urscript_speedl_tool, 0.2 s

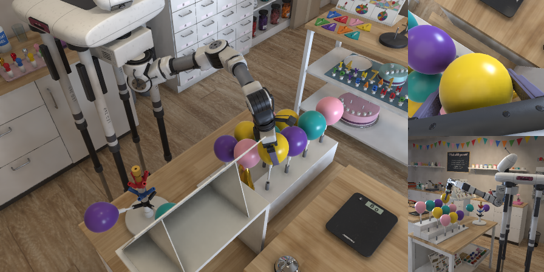R 199 886 830, 29 96 0, -4 1 -100, 106. Base. Camera 2004, -3 70 72, 100 5 0

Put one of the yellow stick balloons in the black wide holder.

speedl(in_tool([-0.008, -0.020, -0.048, -0.08, -0.06, -0.09]), a=5)
rq_move(22)
set_base([0.000, 0.000, 0.00])
